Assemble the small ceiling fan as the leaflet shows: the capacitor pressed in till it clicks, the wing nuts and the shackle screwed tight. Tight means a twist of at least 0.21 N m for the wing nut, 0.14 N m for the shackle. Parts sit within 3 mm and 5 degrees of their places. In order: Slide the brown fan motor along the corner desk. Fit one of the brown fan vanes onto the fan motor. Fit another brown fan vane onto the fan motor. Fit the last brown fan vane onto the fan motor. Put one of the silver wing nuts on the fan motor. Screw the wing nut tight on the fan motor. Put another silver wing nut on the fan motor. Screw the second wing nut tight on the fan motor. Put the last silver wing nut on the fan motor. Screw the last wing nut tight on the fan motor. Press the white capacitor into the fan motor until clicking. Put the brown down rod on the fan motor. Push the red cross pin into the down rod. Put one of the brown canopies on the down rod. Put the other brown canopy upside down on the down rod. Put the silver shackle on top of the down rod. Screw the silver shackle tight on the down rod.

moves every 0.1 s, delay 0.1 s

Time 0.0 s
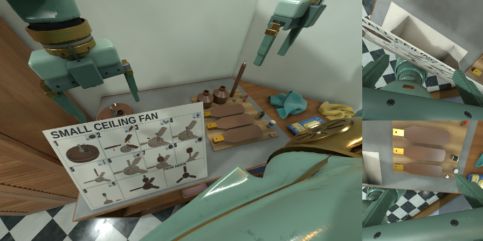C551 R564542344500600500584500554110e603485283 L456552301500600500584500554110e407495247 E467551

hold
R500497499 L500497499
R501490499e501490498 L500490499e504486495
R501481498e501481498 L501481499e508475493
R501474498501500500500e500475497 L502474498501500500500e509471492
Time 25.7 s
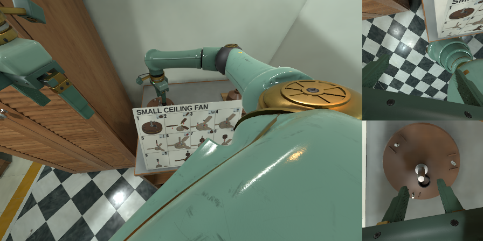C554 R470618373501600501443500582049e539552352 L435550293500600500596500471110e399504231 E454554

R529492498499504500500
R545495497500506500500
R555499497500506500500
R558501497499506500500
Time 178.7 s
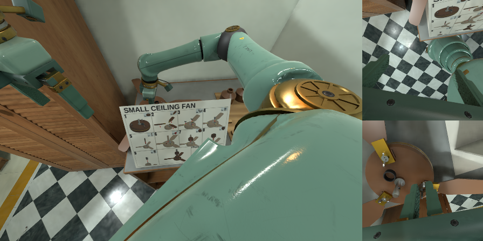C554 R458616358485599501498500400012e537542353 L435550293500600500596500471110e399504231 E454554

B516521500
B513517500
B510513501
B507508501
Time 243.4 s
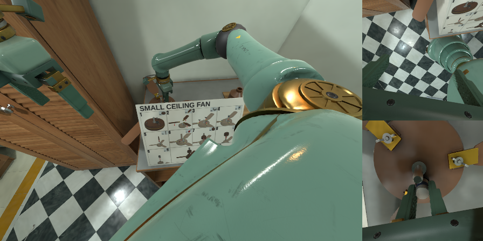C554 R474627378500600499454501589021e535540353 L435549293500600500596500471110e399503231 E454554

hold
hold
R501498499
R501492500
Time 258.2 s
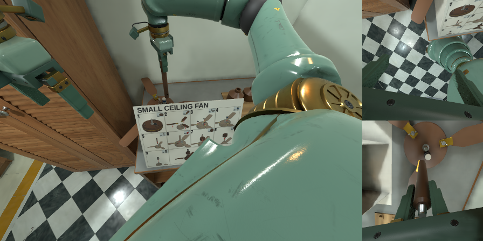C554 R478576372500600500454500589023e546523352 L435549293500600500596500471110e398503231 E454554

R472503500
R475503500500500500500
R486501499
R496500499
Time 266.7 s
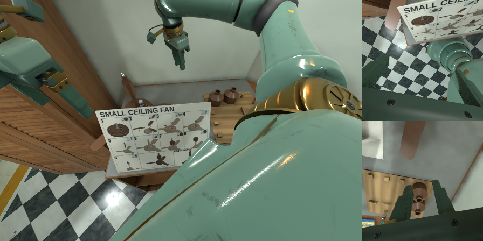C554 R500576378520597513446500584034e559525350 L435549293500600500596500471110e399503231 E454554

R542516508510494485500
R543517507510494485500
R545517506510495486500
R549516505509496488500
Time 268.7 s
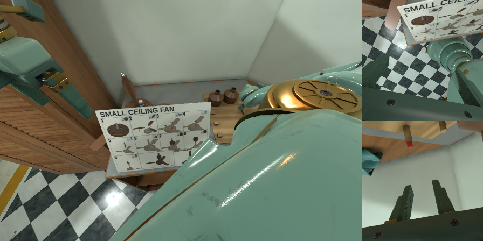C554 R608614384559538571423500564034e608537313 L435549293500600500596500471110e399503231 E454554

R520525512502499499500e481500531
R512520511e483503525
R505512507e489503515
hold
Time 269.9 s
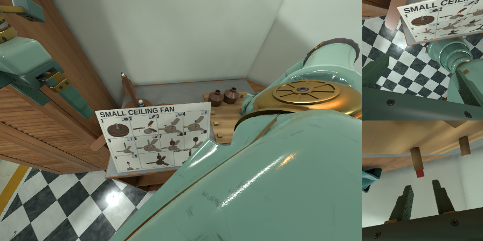C554 R615630390559536572423500563034e594542331 L435550293500600500596500471110e399503231 E454554

R501500499
hold
hold
R501502502
R502506503
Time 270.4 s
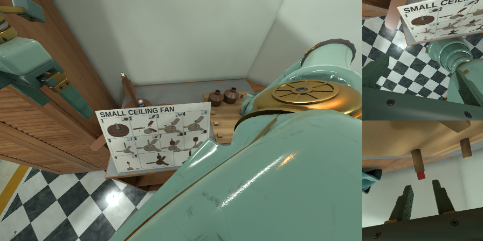C554 R616631390559536572423500563034e594542331 L435550293500600500596500471110e399503231 E454554

R502508504
R502508503
R501505501
hold
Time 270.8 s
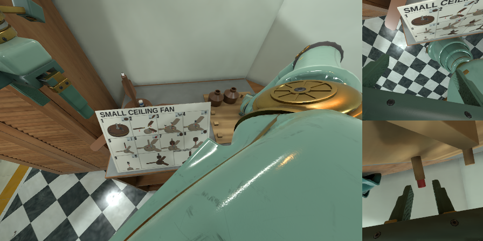C554 R616634392559536572423500563034e591544334 L435550293500600500596500471110e399503231 E454554

hold
R500500500
R501500501
hold
R500500500500501500466
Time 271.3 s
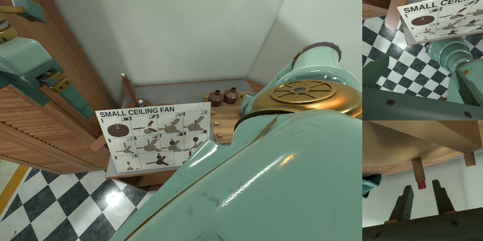C554 R617634392559536572423500563034e591545334 L435550293500600500596500471110e399503231 E454554

hold
hold
hold
R501498500
R500492499
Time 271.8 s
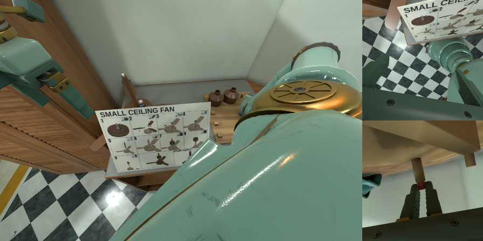C554 R617634392560536572423500564012e590545334 L435550293500600500596500471110e399503231 E454554

R500485499
R500480500e513485489 Le501500500
R501478501e512484489
R501477500500499500500e512483487
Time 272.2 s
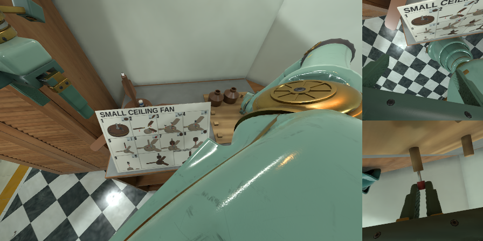C554 R617628392560537571423500564012e596539330 L435549293500600500596500471110e399503231 E454554

R500476500501499501500e511482487
R497475499502500504500e513483484
R492475500504501508500
R482482502506501516500
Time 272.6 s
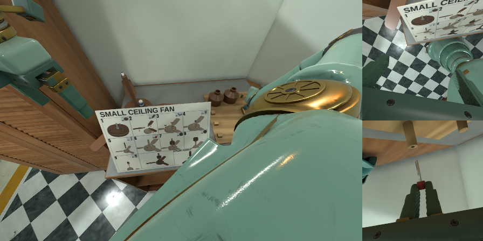C554 R616617392558538572423496564012e601531323 L435549293500600500596500471110e399503231 E454554

R474490503509502523500
R469494503509503527500
R467494502508503529500
R466493501507504529500
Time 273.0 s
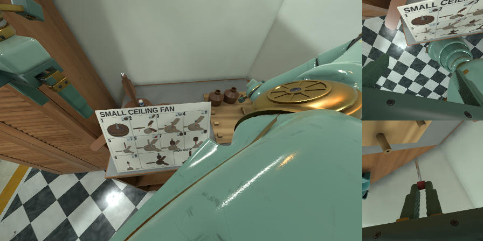C554 R604613393546547575433463564012e605527317 L435549293500600500596500471110e399503231 E454554

R467492501506505528500
R467492502504506528500
R466492502503507528500
R467492501501508527500e505503492
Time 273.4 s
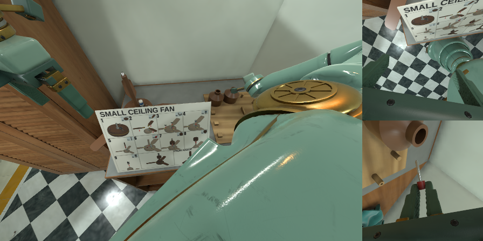C554 R590610393530557576460435565012e607526313 L435549293500600500596500471110e399503231 E454554

R467492501500508527500
R468494501500508528500
R468496501500507528500
R468497502499507528500
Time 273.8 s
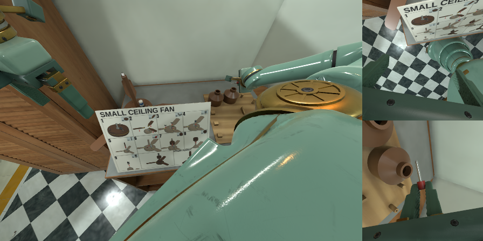C554 R576608394514566574498426567012e608528311 L435550293500600500596500471110e399503231 E454554

R468496503498507528500
R469496503496508528500
R470497502494508528500
R469497502492508527500e499506503
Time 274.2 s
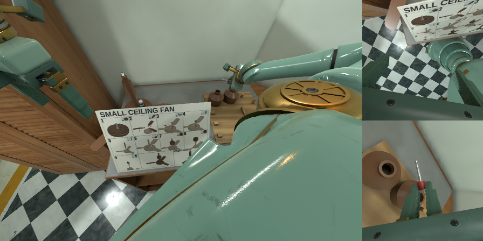C554 R562606395494571570535436568012e608530312 L435550293500600500596500471110e399503231 E454554

R467497501491508526500
R462496499490508523500
R457495496489506520500
R451497493489505518500
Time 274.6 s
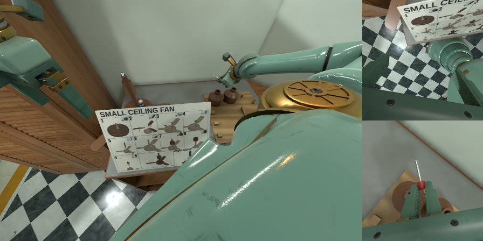C554 R546605395475575562562464569012e606532316 L435549293500600500596500471110e399503231 E454554

R448500491489504516500
R445501489489503514500
R444501487489502512500
R443501485488502511500
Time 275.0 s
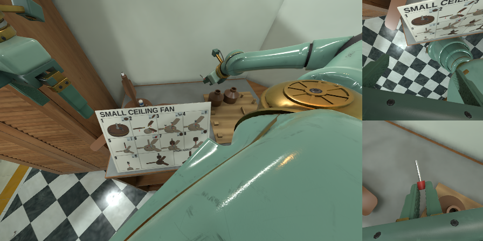C554 R524605391461577551572491569012e599535326 L435549293500600500596500471110e399503231 E454554

R442499484488503511500
R442499485487503510500
R440499487486503509500
R441501487486503508500
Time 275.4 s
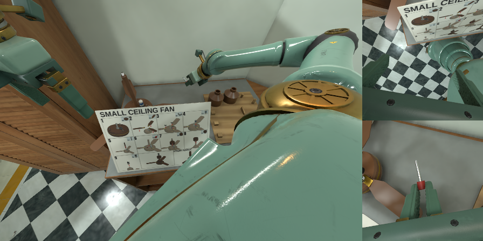C554 R499605385451579538574515565012e587539338 L435549293500600500596500471110e399503231 E454554

R443502485487503508500e463508524
R451505481489503507500e467505519
R459506479490502507500
R465508476490502507500
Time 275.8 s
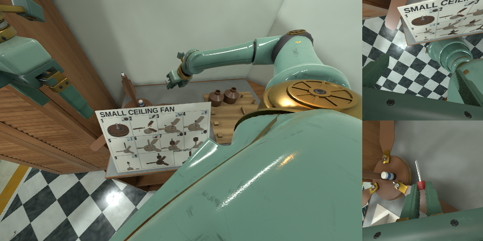C554 R476607378445579525575534557012e572542346 L435549293500600500596500471110e399503231 E454554

R468509474490502507500
R469509473490502507500
R469510473489502506500
R469511473489502505500
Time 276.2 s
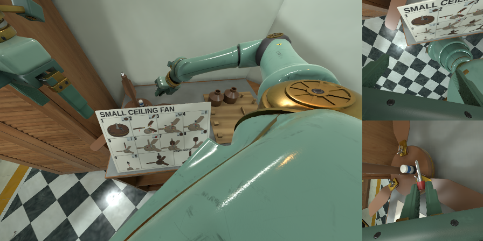C554 R462611367437577515572550548012e563547349 L435549293500600500596500471110e399503231 E454554

R469512474490502505500
R474512479492501504500
R479511485495501502500
R484510489497501501500
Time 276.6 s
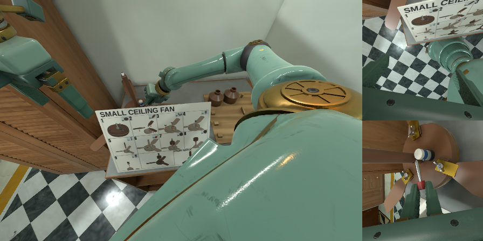C554 R450616357433574506570560539012e554552351 L435549293500600500596500471110e399503231 E454554

R487512491
R488513493
R488513493
R489513493e486507500
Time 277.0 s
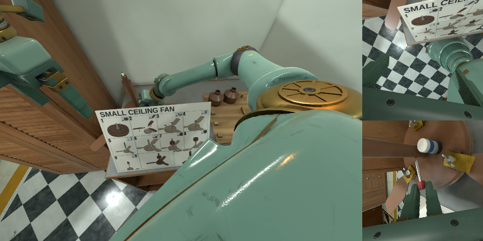C554 R444622353433574505570561537012e548556351 L435549293500600500596500471110e399503231 E454554

R490512493
R494507496
hold
hold
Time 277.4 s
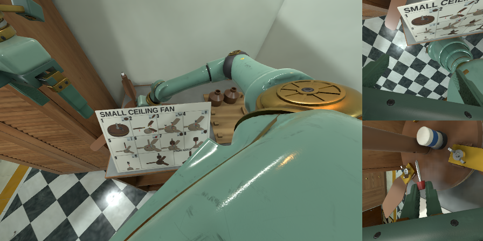C554 R440626351433574505570561537012e544558350 L435549293500600500596500471110e399503231 E454554

hold
hold
hold
R501499500
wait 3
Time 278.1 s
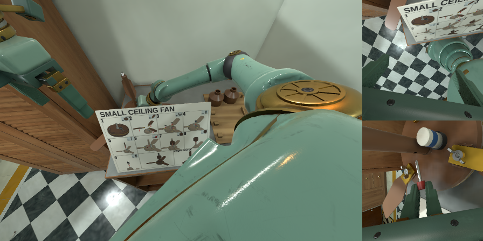C554 R440625351433574505570561537012e545558350 L435549293500600500596500471110e399503231 E454554

R500500501
R499500503
R498500504500499501500
R498500504
R498499504
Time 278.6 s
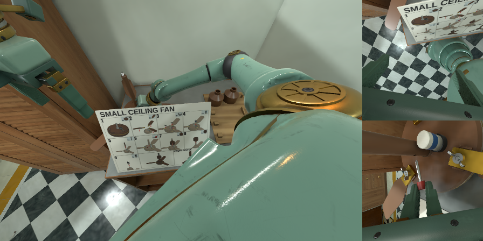C554 R440626353432574505569561538012e544558350 L435549293500600500596500471110e399503231 E454554

R498499505
R497499505
R497499505
R498500505
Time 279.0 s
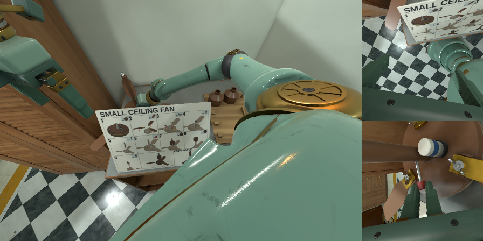C554 R438626355432573505569561538012e543557351 L435549293500600500596500471110e399503231 E454554

R498500505
R498500505
R498499506
R499499505501501500500
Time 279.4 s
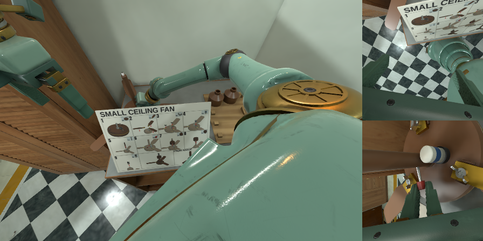C554 R437626357432573504569561538012e541557351 L435549293500600500596500471110e399503231 E454554

R498499505
R498499505
R498499506
R498499506
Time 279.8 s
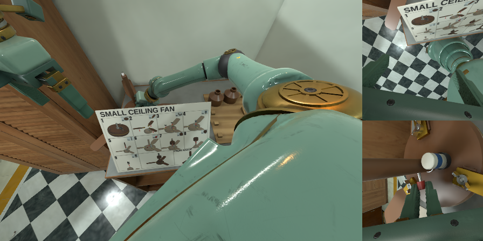C554 R436626359432573505569561538012e540557351 L435549293500600500596500471110e399503231 E454554

R498499506
R498499505
R499500505
R500500505
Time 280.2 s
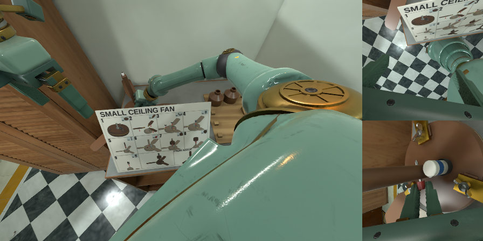C554 R435626361432573505569561538012e539557351 L435549293500600500596500471110e399503231 E454554

hold
R500500500500500500500
R501499500
hold
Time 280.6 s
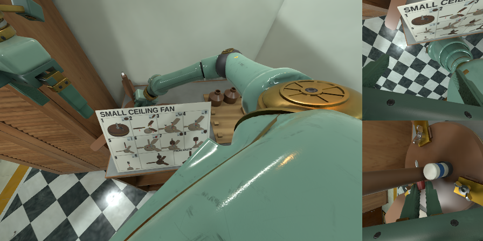C554 R435626362432573505569561538012e539557351 L435549293500600500596500471110e399503231 E454554

hold
hold
hold
R501499500500501500514
R502499501
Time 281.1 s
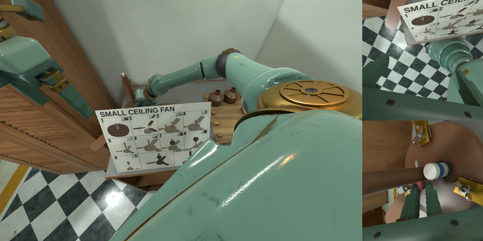C554 R435626362432573505569561538016e539557351 L435549293500600500596500471110e399503231 E454554

hold
hold
R500500499
hold
R502497498
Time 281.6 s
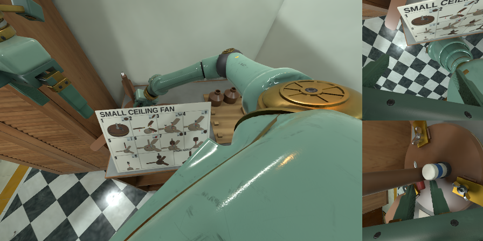C554 R435626362432573505569561538026e539557351 L435549293500600500596500471110e399503231 E454554

R509489496
R517482494500500499500
R519480492
R517482492
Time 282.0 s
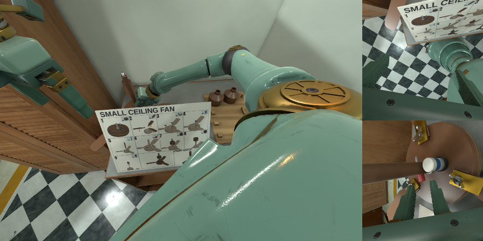C554 R441619360433574506570561538026e546553351 L435549293500600500596500471110e399503231 E454554

R509489495
hold
hold
hold
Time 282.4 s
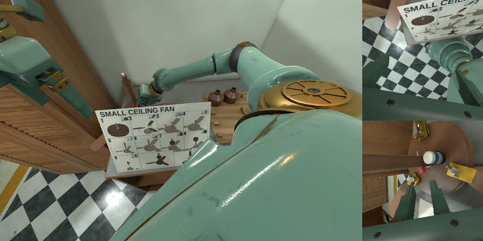C554 R443617359433574505570561538026e549552351 L435549293500600500596500471110e399503231 E454554

R504498504506497499503
R508496509512494497511
R512494514518490494500
R514493517522488492507
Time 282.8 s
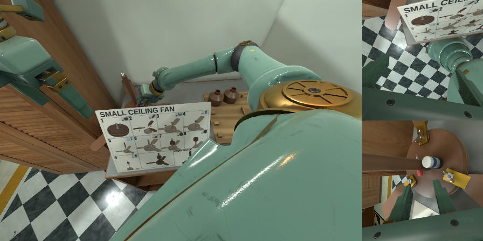C554 R446616362436576512569550553037e550550352 L435549293500600500596500471110e399503231 E454554

R516492520523487491500
R518492520523486489508
R518492519522485487500
R518492519521486486507
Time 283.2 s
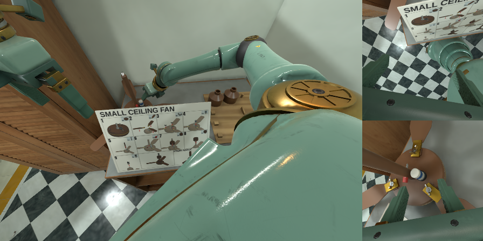C554 R454613371444579525560518578052e553547352 L435549293500600500596500471110e399503231 E454554

R517491518520485485500e502487501
R518492518518485484506
R523492518517485485500
R529493516516484486500
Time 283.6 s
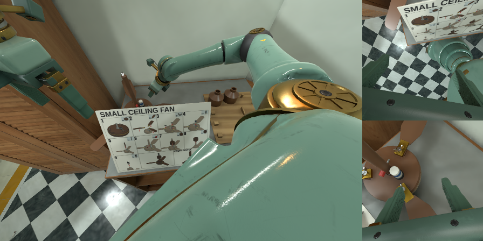C554 R462610379454581536540483590065e556542352 L435550293500600500596500471110e399503231 E454554

R539494514515484487500
R548495512515484487500
R554496512515483488500
R556497512514483488500
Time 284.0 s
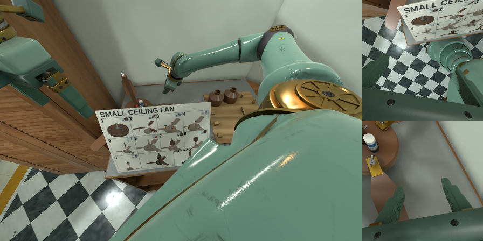C554 R481607385460580544512457589065e571540347 L435549293500600500596500471110e399503231 E454554

R558498512514483488500
R558497511514484487500
R557496513514484486500
R555496513514484486500
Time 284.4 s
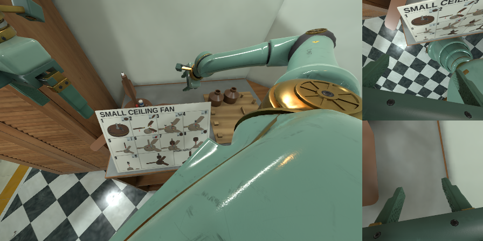C554 R506606390463578551481440578065e589539336 L435549293500600500596500471110e399503231 E454554

R554496512514484485500
R552497509514486484500e528499471
R548499504514488483500e524501473
R545500500514489482500
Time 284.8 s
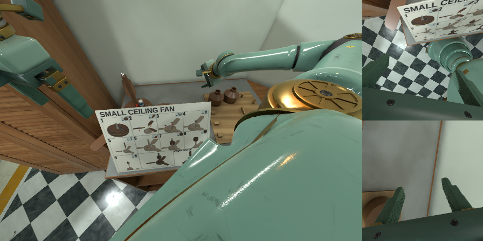C554 R528605394469574559452434557065e601538323 L435549293500600500596500471110e399503231 E454554

R543501496515491481500
R543504492514493479500
R541504491513494477500
R540503492512494476500e510500481
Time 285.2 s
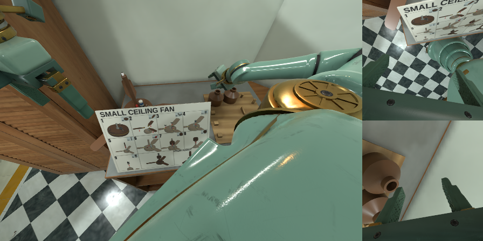C554 R546606392483568571426443537065e608536313 L435549293500600500596500471110e399503231 E454554

R540503492511495475500
R540503492509496474500
R540503491507496473500
R539505491505497472500
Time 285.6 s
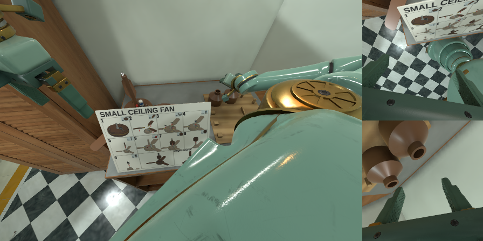C554 R564607389502560580407471524065e611534307 L435549293500600500596500471110e399503231 E454554

R535509495503498475500
R529514501502499480500
R519517507501500488500e495505512
R509516510500500495500e494509512
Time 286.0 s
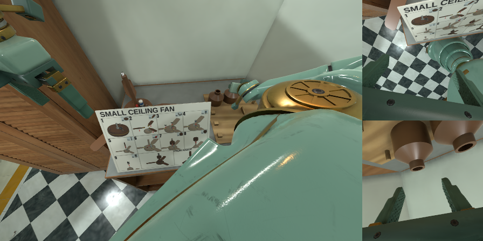C554 R576613389517555582402499521065e609534310 L435549293500600500596500471110e399503231 E454554

R504509507e496504508
R501502502e498502503
hold
hold
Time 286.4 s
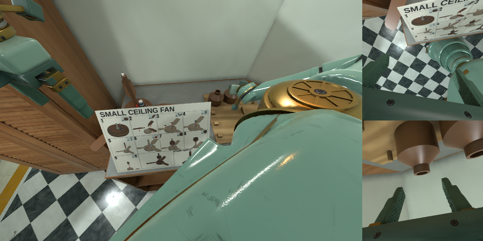C554 R577615391518555582402500521065e608536312 L435549293500600500596500471110e399503231 E454554

hold
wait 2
R499500499
hold
hold
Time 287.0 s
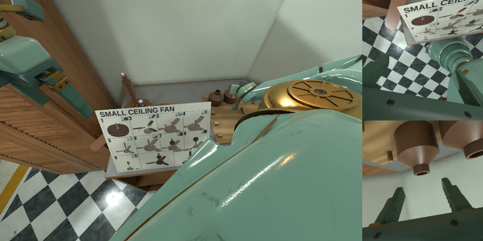C554 R577615390518555582402500521065e608536312 L435549293500600500596500471110e399503231 E454554

hold
R502507508
R504516516
R505521522e483504527
R505520523e481502528
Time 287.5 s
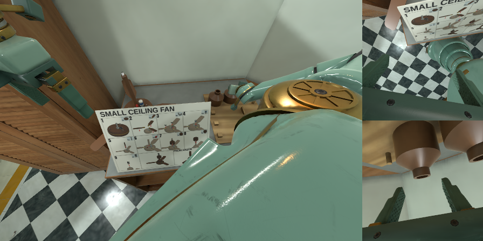C554 R578620395518555582402500521065e604537319 L435549293500600500596500471110e399503231 E454554

R504515518e484503521
R502510511e488504514
R501504505
hold
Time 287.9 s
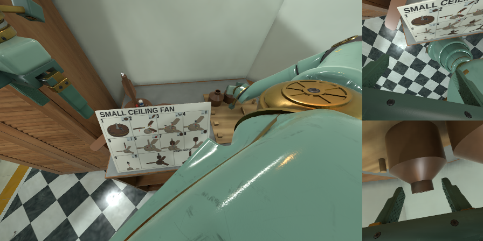C554 R579626402518555582402500521065e599538326 L435549293500600500596500471110e399503231 E454554

hold
R500500499
hold
R500500500500500500460
R500499500500500500460
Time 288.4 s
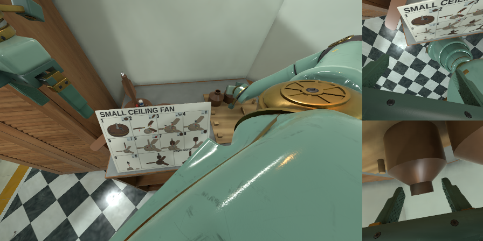C554 R579626402518555582402500521053e599538326 L435549293500600500596500471110e399503231 E454554

R500499499500500500460
R500502499500500500490
R500500500500500500490
R501491499500501500490
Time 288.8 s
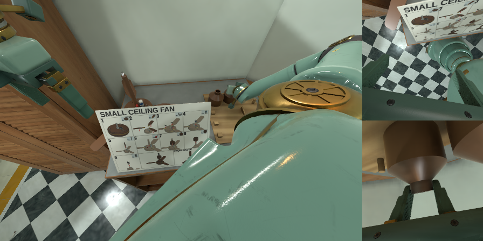C554 R579626402518554582402500521034e599538326 L435549293500600500596500471110e399503231 E454554

R501478499
R500465501500500500500
R496458501500499500500
R481458499500496501500
